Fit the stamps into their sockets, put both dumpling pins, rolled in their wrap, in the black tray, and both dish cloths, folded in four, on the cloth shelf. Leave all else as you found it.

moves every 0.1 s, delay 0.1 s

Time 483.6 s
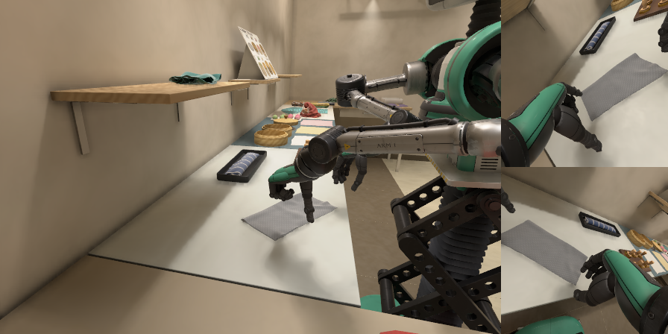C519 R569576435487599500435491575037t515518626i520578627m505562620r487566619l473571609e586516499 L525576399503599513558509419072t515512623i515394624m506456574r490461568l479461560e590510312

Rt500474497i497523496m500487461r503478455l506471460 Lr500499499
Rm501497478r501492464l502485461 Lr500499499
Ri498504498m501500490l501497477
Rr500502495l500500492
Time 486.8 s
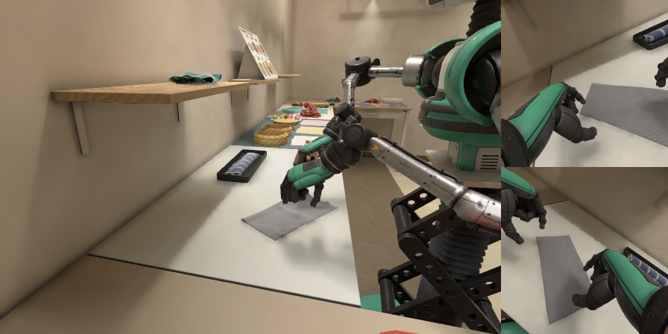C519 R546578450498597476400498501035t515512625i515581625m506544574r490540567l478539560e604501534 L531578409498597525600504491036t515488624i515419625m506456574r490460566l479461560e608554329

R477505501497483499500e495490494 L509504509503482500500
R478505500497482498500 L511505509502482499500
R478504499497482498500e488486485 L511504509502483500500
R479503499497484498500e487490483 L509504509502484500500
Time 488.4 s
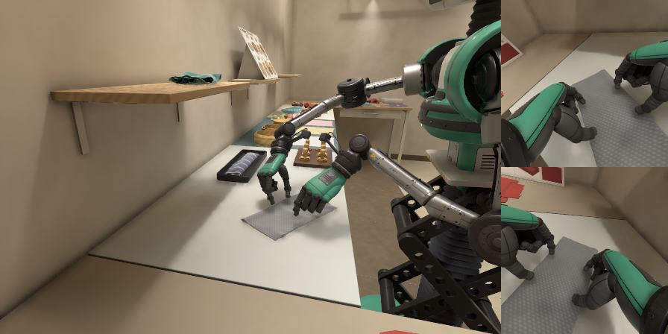C519 R523593445524593473425500434035t515512625i515581625m506544574r490540566l478539559e594520517 L538592425479594528579500561036t515488624i515419625m506456574r490460566l479461560e617573361

hold
L500501500
hold
hold
R500501500
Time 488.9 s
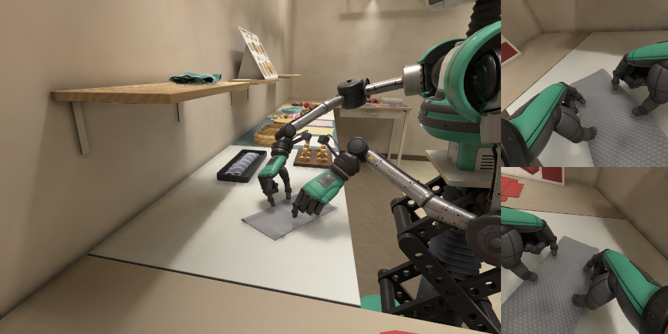C519 R523594445524593473425500434035t515512625i515581625m506544574r490540566l478539559e594521517 L538594426478594528579500561036t515488624i515419625m506456574r490460566l479461560e616573361

R500503500 L500501500
R500504500 L500504500
R500504500 L500506500
R500506500 L500507500
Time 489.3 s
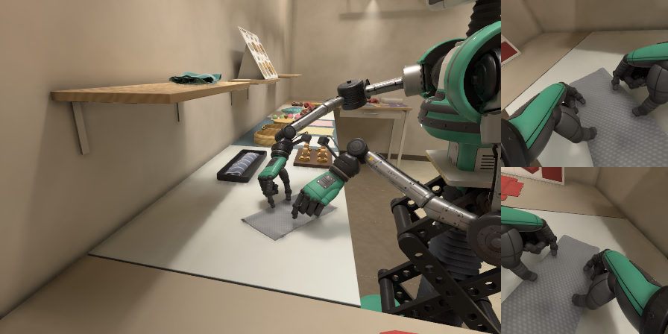C519 R523595444524593473425500434035t515512625i515581625m506544574r490540566l478539559e595521517 L538595426479594528579500561036t515488624i515419625m506456574r490460566l479461560e617573361

R500507499 L500507500
R501507499e499501497 L500507500
R501506499 L500506500
R500503499 L500503500
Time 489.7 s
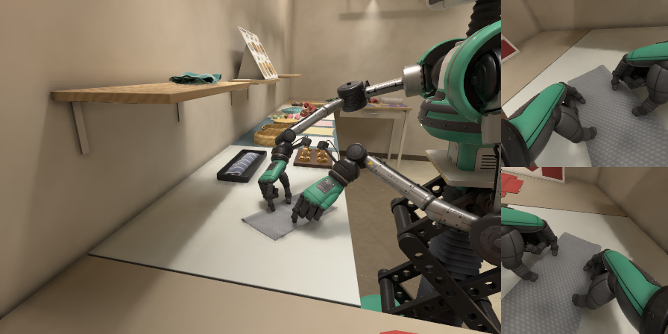C519 R523598444524593473425500434036t515512625i515581625m506544574r490540566l478539559e594523516 L538598426478594528579500561036t515488624i515419625m506456574r490460566l479461560e618572360

R500503500 L500503500
Ri499501500
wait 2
Rt500505500i500495500 Lt499495500i499505500
Li500505500
hold
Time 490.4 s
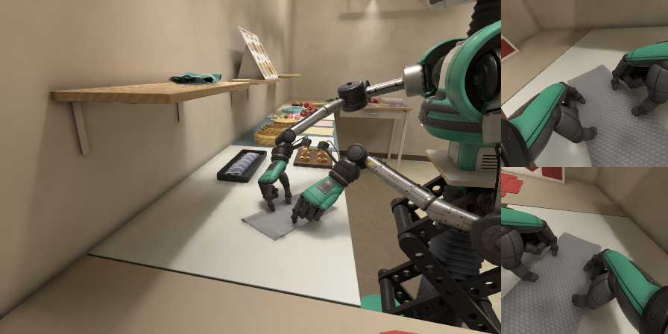C519 R523598444524593473425500434035t515512625i515581625m506544574r490540566l478539559e594523515 L538598426478593528579500561035t515488624i515419625m506456574r490460566l479461560e618572360

Rt499504500i499495500 L500503500t499496500i500505500
Rt499504500i500495500 Lt499496500i500505500
Rt499504500 Lt499496500i500505500
Rt499504500i500495500 Lt499496500i500505500
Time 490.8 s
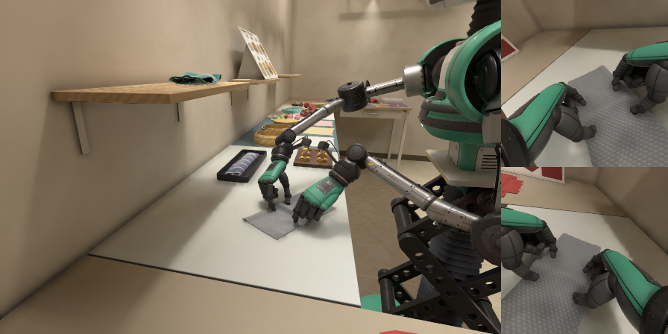C519 R523598444523593473425500434029t516515625i515576625m506544574r490540566l478539559e594523515 L538598426478593528579500561030t516485625i515424625m506457574r490460566l479461560e618572360

Rt499505500i500495500 Lt499495500i500505500
Ri500495500 Li500505500
Rt499505500i500495500 Lt499495500i500505500
Rt499505500i500495500 Lt499495500i500505500
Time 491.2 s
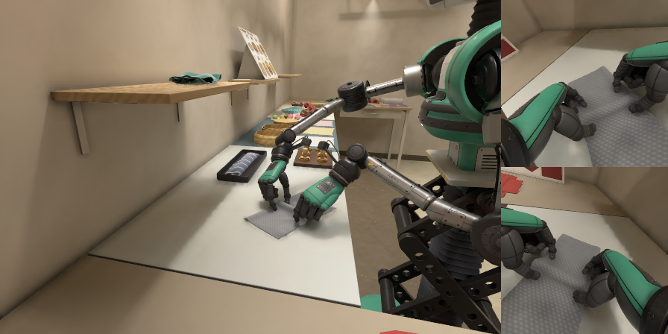C519 R523598444524593473425500434024t516519625i516571626m506544574r490540566l478539559e594523515 L538598426478593528579500561024t516482625i516429626m506457574r490460566l479461560e618572360

Rt499506500i500495500 Lt498495500i499505500
Rt499506500i500495500 Lt498494500i499506500
Rt499506500i500495500 Lt498494500i499506500
Rt499507499i500494500 Lt498494500i500506500
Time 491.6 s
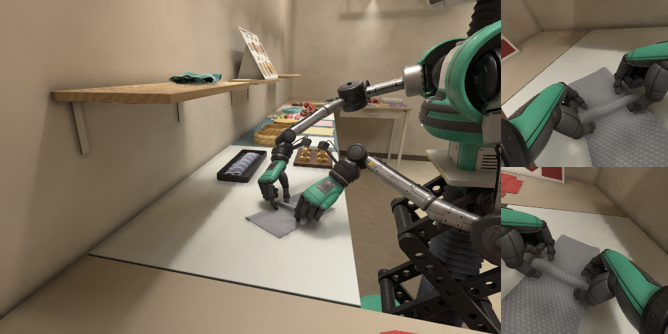C519 R523598444524593473425500434017t517523625i516567626m506544574r490540566l478539559e594523515 L538598426478593528579500561017t516477625i515434626m506457574r490460566l479461560e618572360

Rt499507499i500494500 Lt499494500i501507500
Rt499507500i500494500 Lt499493499i501507499
Rt499505500i500494500 Lt499493499i501507499
Rt499505500i500494500 Lt498494500i500506500
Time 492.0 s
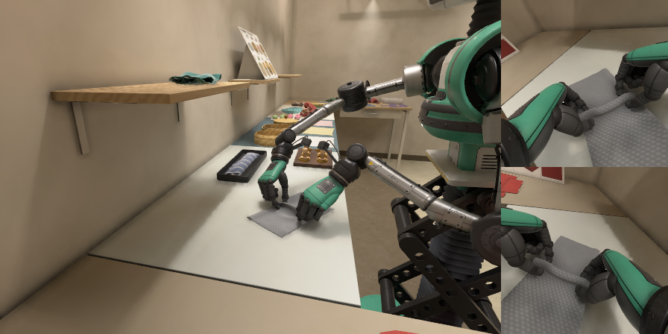C519 R523598444523593473425500434007t516530625i516560626m506544574r490540566l478539559e594523515 L538598426478593528579500561007t517471625i516441626m506457574r490460566l479461560e618572360

Rt499506500i501493500 Li500504500
Rt499506499i501493499 L500503500t498495500i501505500
Rt499507499i501493498 Lt498493499i501506498
Rt499503499i501492498 Lt498493499
